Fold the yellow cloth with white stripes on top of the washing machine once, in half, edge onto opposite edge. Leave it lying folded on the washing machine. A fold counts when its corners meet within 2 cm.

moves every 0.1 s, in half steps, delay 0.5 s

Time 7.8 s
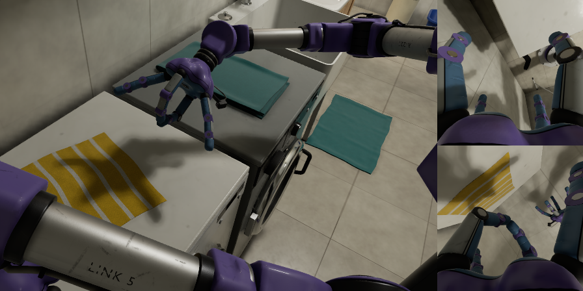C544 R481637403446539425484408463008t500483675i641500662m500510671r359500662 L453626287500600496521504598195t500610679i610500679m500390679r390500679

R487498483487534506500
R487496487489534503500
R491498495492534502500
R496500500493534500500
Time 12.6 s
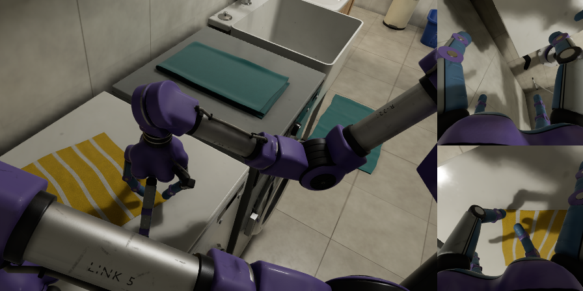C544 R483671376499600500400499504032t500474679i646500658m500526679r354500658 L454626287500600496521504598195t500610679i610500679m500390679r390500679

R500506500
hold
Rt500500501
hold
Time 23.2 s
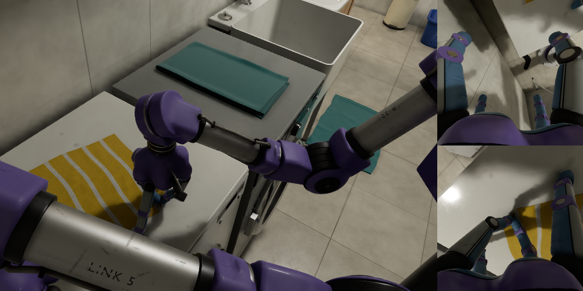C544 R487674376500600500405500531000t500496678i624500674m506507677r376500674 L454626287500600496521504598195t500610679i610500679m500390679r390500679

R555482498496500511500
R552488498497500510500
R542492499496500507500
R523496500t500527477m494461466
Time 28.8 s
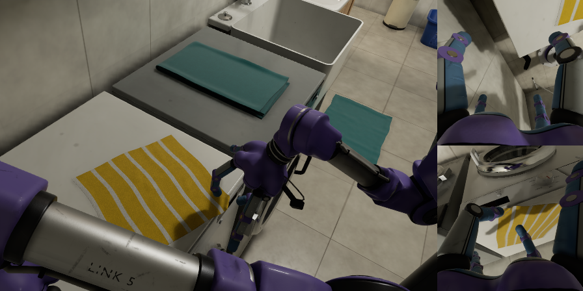C544 R528670376457590504410457501048t500466679i640500663m500534679r355500659 L454626287500600496521504598195t500610679i610500679m500390679r390500679

R480498502
R488488500
R496482500499500497500
R496478500497502489500
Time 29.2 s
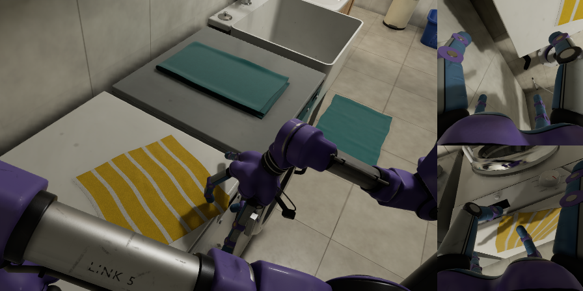C544 R525677377454589504411454501050t500465679i640500663m500535679r354500657 L454626287500600496521504598195t500610679i610500679m500390679r390500679

R491476499497504482500
R488478500496504475500
R489482503497504473500
R492490505
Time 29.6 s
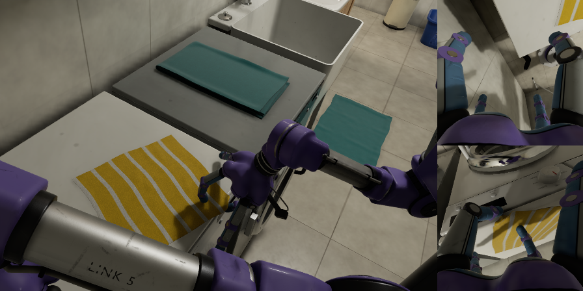C544 R522676377454589504411454501050t500465679i640500663m500535679r354500657 L454626287500600496521504598195t500610679i610500679m500390679r390500679

hold
hold
hold
R502502501499500497500t500504500m500496500
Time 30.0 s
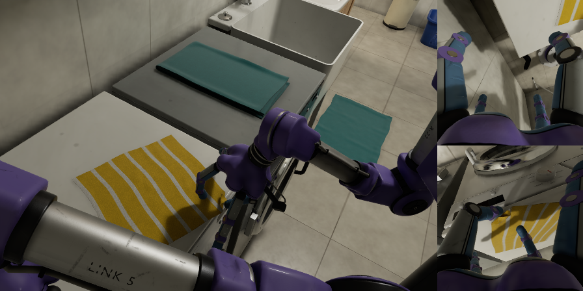C544 R521672377466594503406466504050t500465679i640500663m500535679r354500657 L454626287500600496521504598195t500610679i610500679m500390679r390500679

R506504501499500495500t500504498i505500495m500496498r501500501
R506504501500500493500t500509496i503500497m500489495r505500504
R507504500500500493500t500505500i506500495m500491500r499500500
R507504500499500495500m500493502
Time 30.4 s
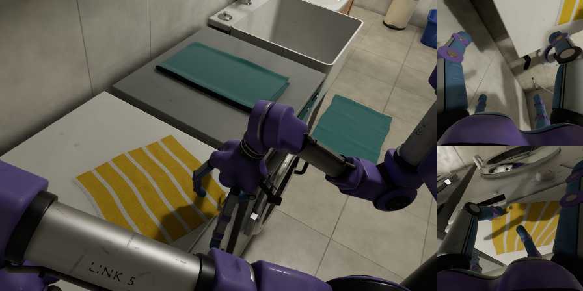C544 R521671377471596503405471505050t500465679i640500663m500535679r354500657 L453626287500600496522504598195t500610679i610500679m500390679r390500679

R506504501499500495500t500505502m500493503r497500498
R507504500499500495500t500502499m500498499
R505504499499500495500t500508497i498500502m500491495r506500505
R507504500500500493500t500504500i500500499m500495500r501500500
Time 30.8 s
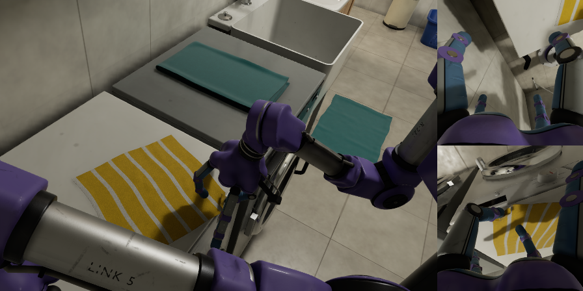C544 R522672378474597503404474505036t500472677i639500663m500528676r357500660 L454626287500600496521504598195t500610679i610500679m500390679r390500679

R509504501t500502501i501500499m500499502r499500499
R505502499499500497500t500501502i502500498m500500503
R503500499t500504501m500496501
Rm500495500
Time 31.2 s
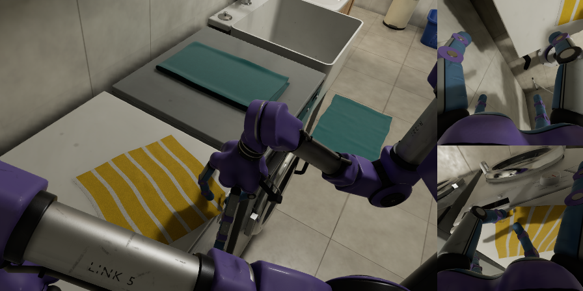C544 R524673377478598502403478505025t500476678i646500658m500521678r354500657 L454626287500600496521504598195t500610679i610500679m500390679r390500679

Rt500505500m500494500
Rt500506499m500494499
Rt500506500m500494500
Rt500505500m500494499
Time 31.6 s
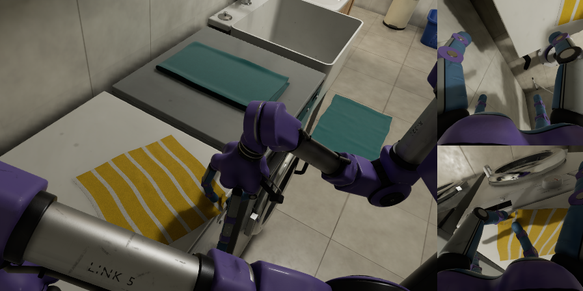C544 R525673377481598501402481505018t500480679i646500658m500518679r354500657 L454626287500600496521504598195t500610679i610500679m500390679r390500679

Rt500505500m500493501
Rt500506500m500493501
Rt500507499m500492499
Rt500509499
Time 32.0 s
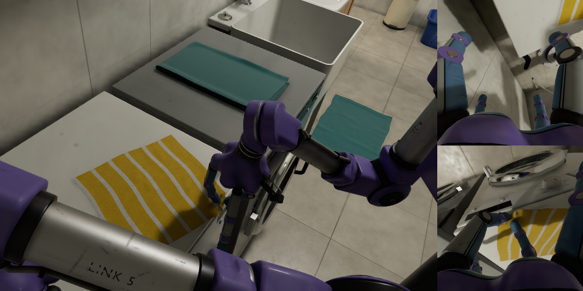C544 R525673377481598501402481505004t500487679i646500658m500511679r354500657 L454626287500600496521504598195t500610679i610500679m500390679r390500679

Rt500511493i498500502m500484492r503500502
Rt500517489i492500506m500474486r507500506
Rt500521485m500467480r508500506
Rt500522486i492500506r508500506
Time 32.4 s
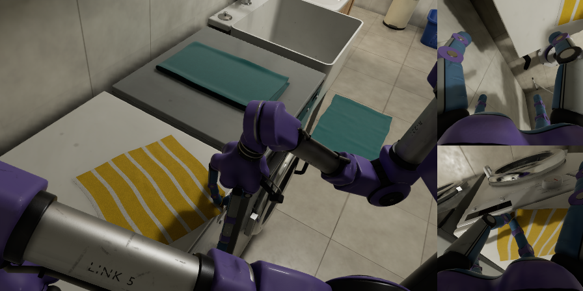C544 R525673377481598501402481505000t500490681i646500658m500509683r354500657 L454626287500600496521504598195t500610679i610500679m500390679r390500679

Ri492500506r508500506
Ri492500505r508500505
R499490502496508500500i492500505r508500505
R498474503490520501500i492500505r508500505
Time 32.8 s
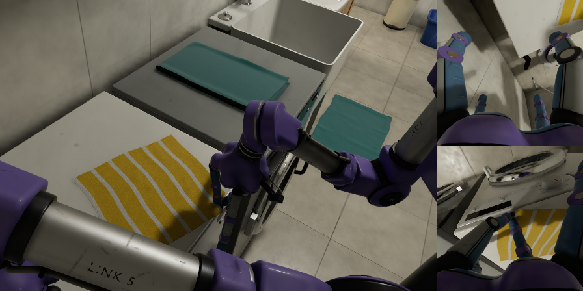C544 R525673377481598501402481505000t500490682i641500662m500507683r358500661 L454626287500600496521504598195t500610679i610500679m500390679r390500679

R494458506485526503500i492500505r508500505
R490446506482526503500i491500505r508500504
R483434509480526502500i491500504r508500504
R477424512479528499500i493500503r507500504
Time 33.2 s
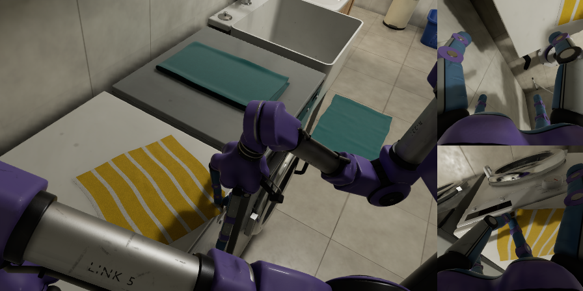C544 R525673377481598501402481505000t500490682i632500668m500507683r367500667 L454626287500600496521504598195t500610679i610500679m500390679r390500679

R471420518480528498500i496500502r505500503
R464418521483526497500
R461424523484526495500
R458430524484528495500
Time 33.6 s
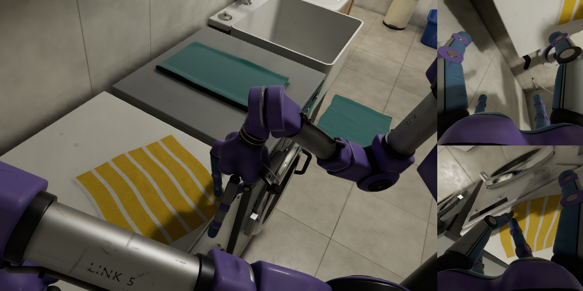C544 R523663378478597494405481526000t500490682i621500674m500507683r378500674 L454626287500600496521504598195t500610679i610500679m500390679r390500679

R460442521486528496500
R464452518487526495500
R475470511491518495500
hold
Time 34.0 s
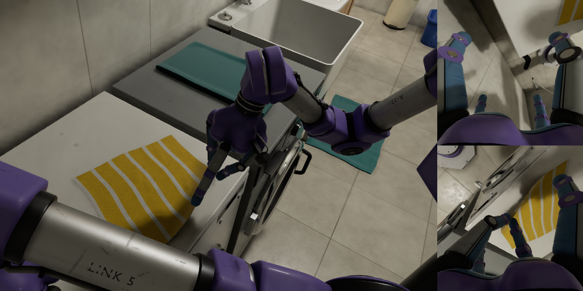C544 R517646382477596486412486546000t500490682i616500677m501507683r384500677 L454626287500600496521504598195t500610679i610500679m500390679r390500679

hold
hold
hold
R500500500
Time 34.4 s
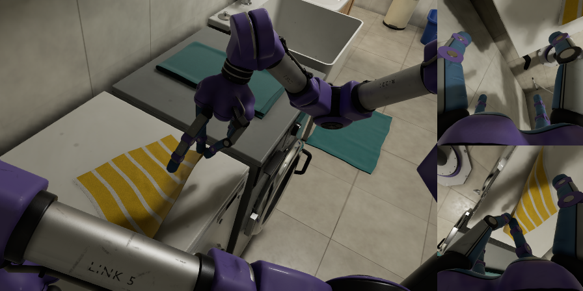C544 R510636386478596482422494562000t500490682i616500677m501507682r384500677 L454626287500600496521504598195t500610679i610500679m500390679r390500679

hold
hold
hold
hold
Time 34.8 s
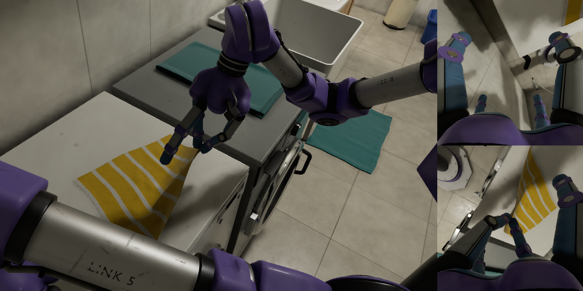C544 R508634386478596481424496565000t500490682i616500677m501507682r384500677 L454626287500600496521504598195t500610679i610500679m500390679r390500679

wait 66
R489506523499514495500
R477512547500528488500
R465520567501534487500
R460528576501534487500
R458540582504534486500
R459550581505534487500
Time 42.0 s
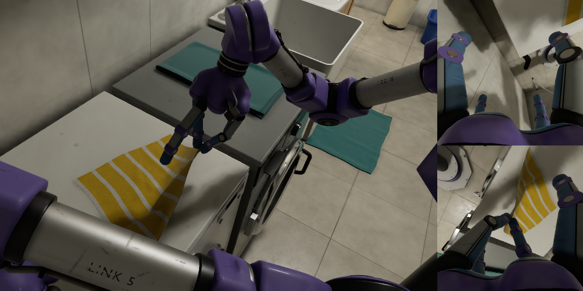C544 R508635388479596482426497567000t500490682i616500677m501507682r384500677 L454626287500600496521504598195t500610679i610500679m500390679r390500679

R462560575505534487500
R465566572507536488500
R468568562509536489500
R472566551509534489500
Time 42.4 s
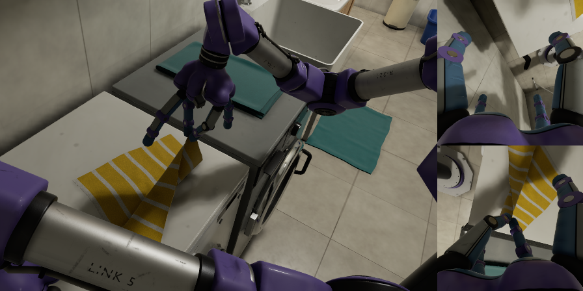C544 R500641404486598487445503584000t500490682i616500677m501507682r384500677 L454626287500600496521504598195t500610679i610500679m500390679r390500679

R479558539511534490500
R485546526511532490500
R493526512508520495500
R498508503504508500500
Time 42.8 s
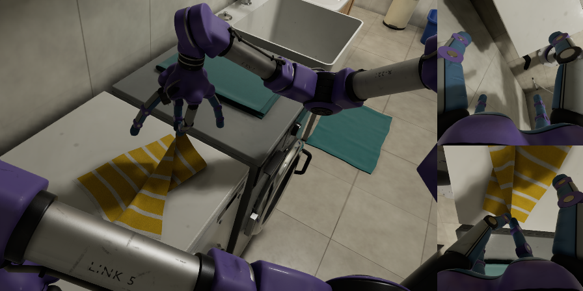C544 R493654419494600493469504595000t500490682i616500677m502507682r384500677 L454626287500600496521504598195t500610679i610500679m500390679r390500679

hold
hold
hold
R499512502
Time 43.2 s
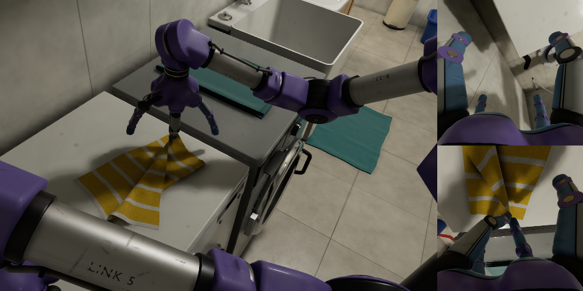C544 R489664425500600499490501599000t500490682i616500677m502507682r384500677 L453626287500600496521504598195t500610679i610500679m500390679r390500679

R497524505500498500500
R497528505500496500500
R498522503m498470482
R501514503t500513491i508500496m498481489r493500496
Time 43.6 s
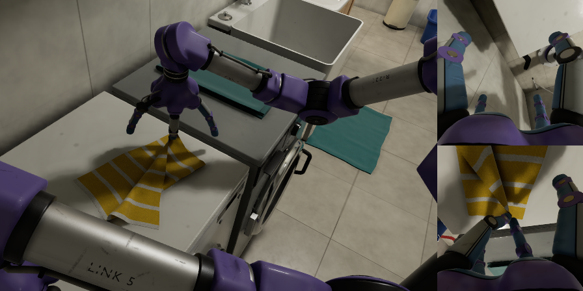C544 R489664425500600500490500600000t500490682i616500677m502507682r384500677 L454626287500600496521504598195t500610679i610500679m500390679r390500679

Rt500495497i520500489m498506499r481500490
Rt500485498i522500487m498516497r476500485
Rt500479500i520500487m498523497r480500486
Rt500486499i513500490m499521498r488500490
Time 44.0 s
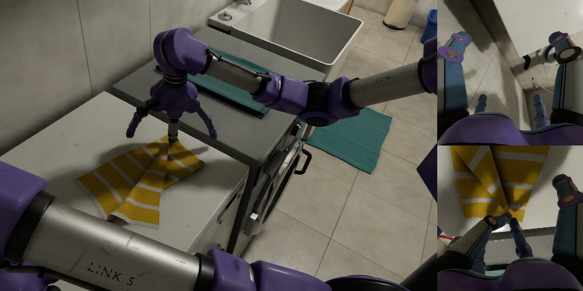C544 R489669426500600500488500599000t500490682i616500677m502507682r384500677 L454626287500600496521504598195t500610679i610500679m500390679r390500679

Rt500496499m500511500r490500491
Rr495500496
Ri501500499r497500497
hold
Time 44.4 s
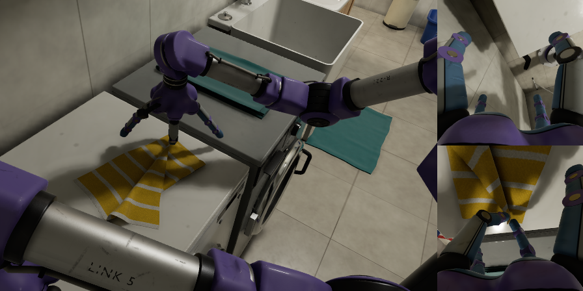C544 R489670427499600500489500599022t500476680i638500664m500517679r363500665 L454626287500600496521504598195t500610679i610500679m500390679r390500679

Rm500499500
hold
hold
R502502497500484500500m500501500
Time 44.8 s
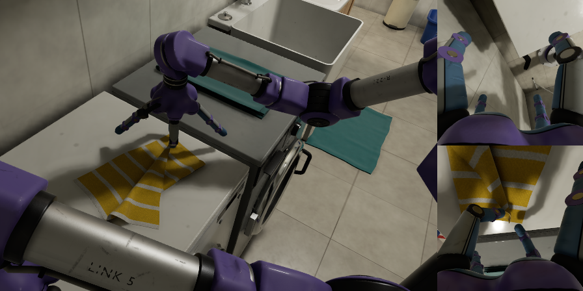C544 R489670427499600500489500599037t500472679i645500658m500528679r355500659 L454626287500600496521504598195t500610679i610500679m500390679r390500679

R506506494500468500500m500501500
R507512492500462500500
R506514494500464500500
R503514495500472500500
R503510495500480500500
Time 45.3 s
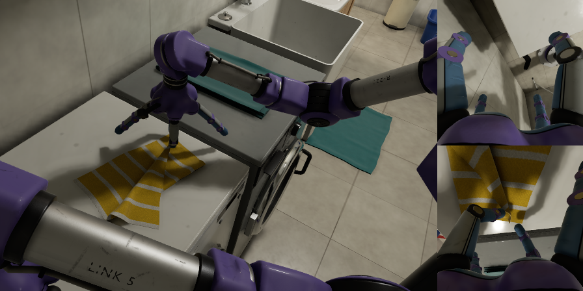C544 R489670427499600500487500599037t500472679i646500658m500528679r354500657 L454626287500600496521504598195t500610679i610500679m500390679r390500679

R502506497500488500500
hold
hold
Rt500505500m500495500
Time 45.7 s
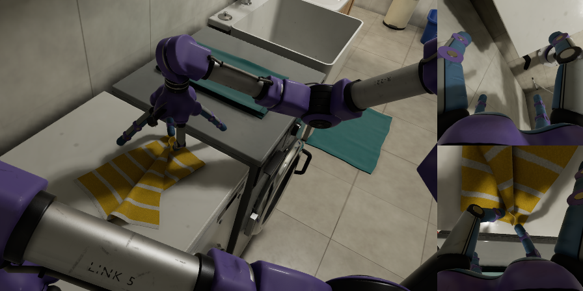C544 R490672425499600500462500592037t500472679i646500658m500529679r354500657 L454626287500600496521504598195t500610679i610500679m500390679r390500679

hold
Rt500505500m500495500
Rt500505500m500495500
Rt500505500m500495500
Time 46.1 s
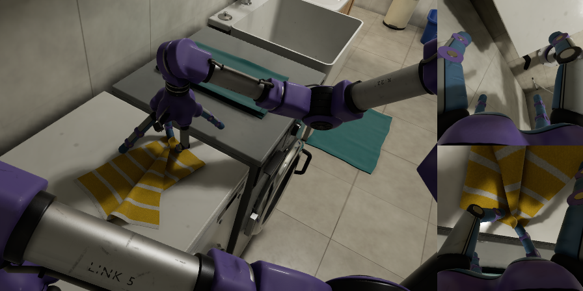C544 R491673425499600500455500589037t500472679i646500658m500529679r354500657 L454626287500600496521504598195t500610679i610500679m500390679r390500679

Rt500505500m500495500
Rt500505500m500494500
Rt500505500m500494500
Rt500505500m500494500
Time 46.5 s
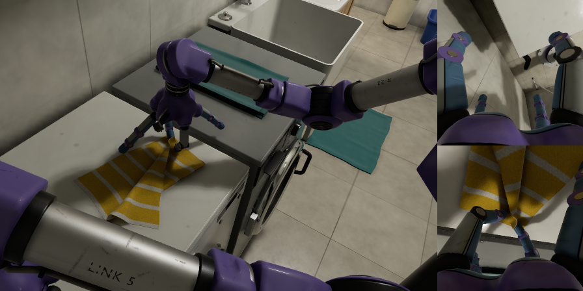C544 R491673425499600500455500589026t500478679i646500658m500523679r354500657 L454626287500600496521504598195t500610679i610500679m500390679r390500679

Rt500505500m500494499
Rt500505500m500494499
Rt500505500m500494500
Rt500505500m500495500
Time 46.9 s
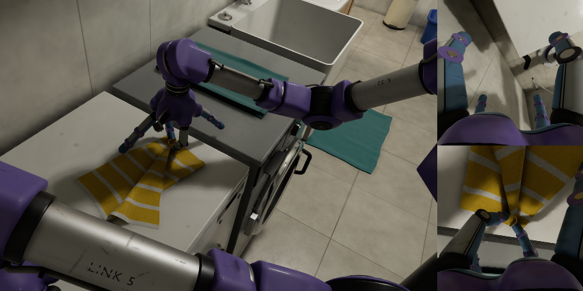C544 R491673425499600500455500589013t500485679i646500658m500517679r354500657 L454626287500600496521504598195t500610679i610500679m500390679r390500679

Rt500506499m500493501
Rt500508500m500491500
Rt500509499m500489497r501500501
Rt500514492i497500503m500481491r505500505
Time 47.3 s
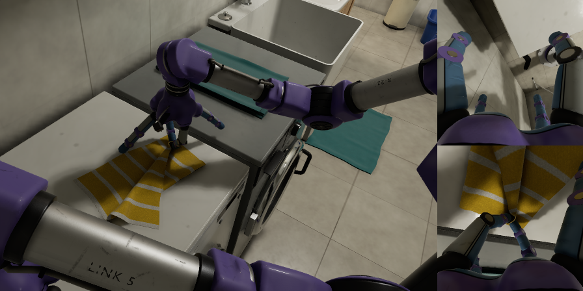C544 R491673425499600500455500589001t500490679i646500658m500511679r354500657 L454626287500600496521504598195t500610679i610500679m500390679r390500679

Rt500520488i493500506m500471484r507500506
Rt500523486i493500506m500467481r508500506
R500500504i492500506r508500506
R497498510i492500506r508500506
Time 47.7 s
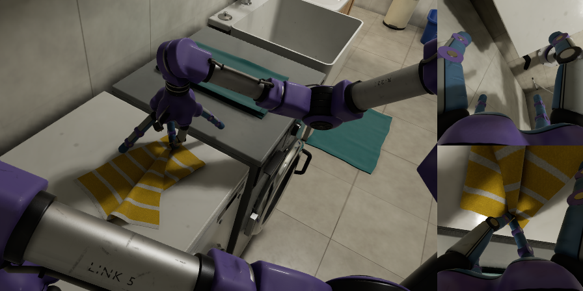C544 R491673425499600500455499589000t500491683i646500658m500510683r354500657 L454626287500600496521504598195t500610679i610500679m500390679r390500679

R492496518i492500506r508500505
R489494526i492500505r508500505
R488494528i492500505r508500505
R490498524r508500505
